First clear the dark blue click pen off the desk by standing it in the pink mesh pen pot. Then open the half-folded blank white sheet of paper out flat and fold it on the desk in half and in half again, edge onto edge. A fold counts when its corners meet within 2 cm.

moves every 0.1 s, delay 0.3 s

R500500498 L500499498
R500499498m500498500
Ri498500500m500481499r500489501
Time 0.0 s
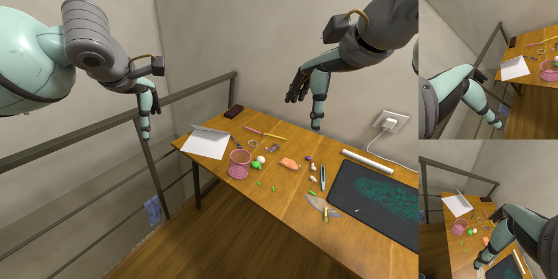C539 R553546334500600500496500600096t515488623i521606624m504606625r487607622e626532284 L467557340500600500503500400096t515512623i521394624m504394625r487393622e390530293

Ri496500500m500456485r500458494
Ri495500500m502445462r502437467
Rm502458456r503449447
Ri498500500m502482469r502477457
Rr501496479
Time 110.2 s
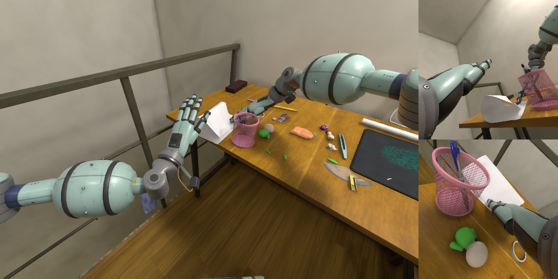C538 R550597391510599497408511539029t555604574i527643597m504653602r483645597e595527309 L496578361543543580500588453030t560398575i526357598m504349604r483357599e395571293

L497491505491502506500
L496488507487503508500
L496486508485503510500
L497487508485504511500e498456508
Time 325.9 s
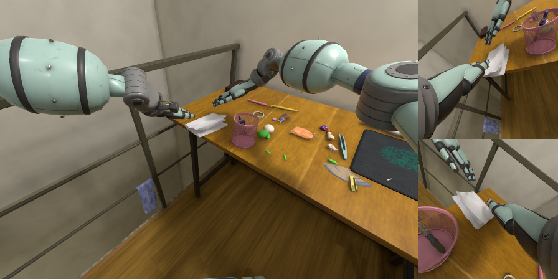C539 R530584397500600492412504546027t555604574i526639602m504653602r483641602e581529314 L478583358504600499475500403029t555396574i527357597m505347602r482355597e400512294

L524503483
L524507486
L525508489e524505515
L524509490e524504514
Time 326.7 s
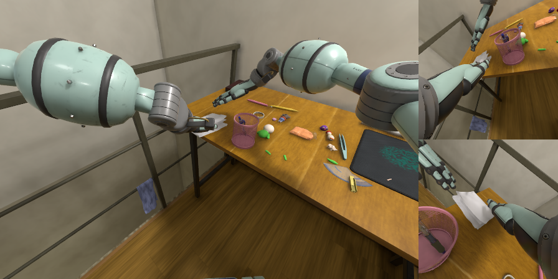C539 R530584397500600492412504546027t555604574i526639602m504653602r483641602e581529314 L498586345507600499478500403029t555396574i527357597m505347602r482355597e413510301

L502513502
L501512504
L500508506
L500505508
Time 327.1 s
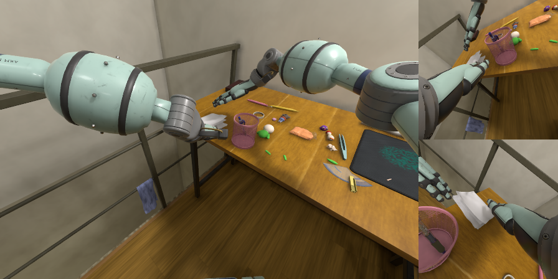C539 R530584397500600492412504546027t555604574i526639602m504653602r483641602e581529314 L502591344507600499478500403029t555396574i527357597m505347602r482355597e417514304

L499502509
L499502509
L498502509
L499502508e505505503
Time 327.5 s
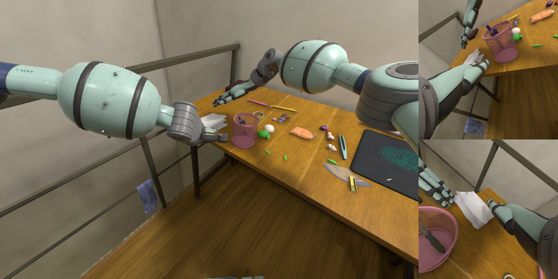C539 R530584397500600492412504546027t555604574i526639602m504653602r483641602e582529314 L502595348507600499478500402029t555396574i527357597m505347602r482355597e417516305

L499502508
L499502507
L499503507
L499504506
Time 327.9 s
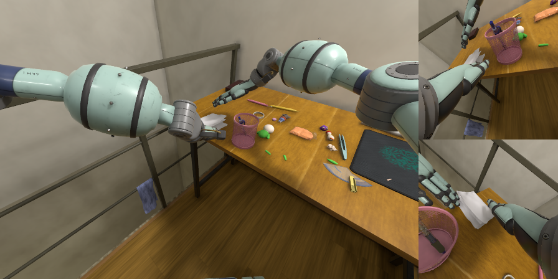C539 R530584397500600492412504546027t555604574i526639602m504653602r483641602e582529314 L502595352507600499478500403029t555396574i527357597m505347602r482355597e418517305

L500506503
L500507502
L500508501
L500508500
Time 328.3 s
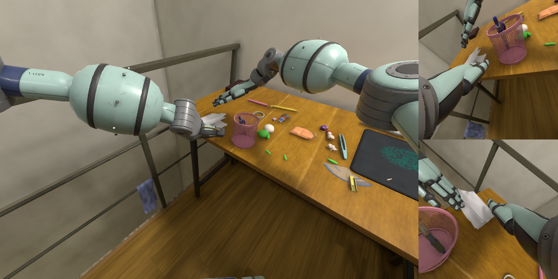C539 R530583397500600492412504546027t555604574i526639602m504653602r483641602e582529314 L501597355507600499478500403029t555396574i527357597m505347602r482355597e418519306

L500508499
L500509499
L499509499m499502504
L499508499m499503505
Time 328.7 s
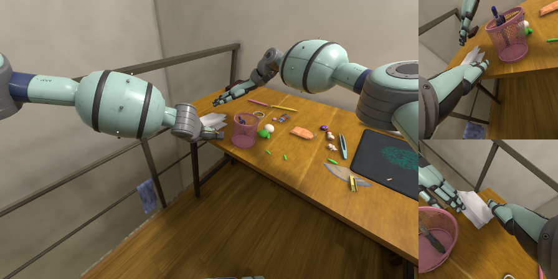C539 R530583397500600492412504546027t555604574i526639602m504653602r483641602e582529314 L501600356507600499478501403030t555396574i527357597m505345600r482355597e419521307

Lm499505507r500502502
Lm500507508r500503503
Lm500507508r499504503
Lm500508509r499504504
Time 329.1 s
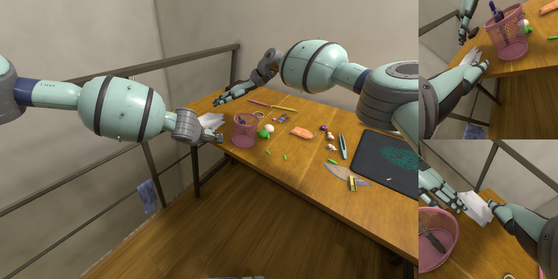C539 R530583397500600492412504546027t555604574i526639602m504653602r483641602e581529314 L502601357508600502478503403032t555396574i527357597m504342597r483353595e418522307

Lm500509510
hold
Lm500510511r499504505
L499506496m500510511
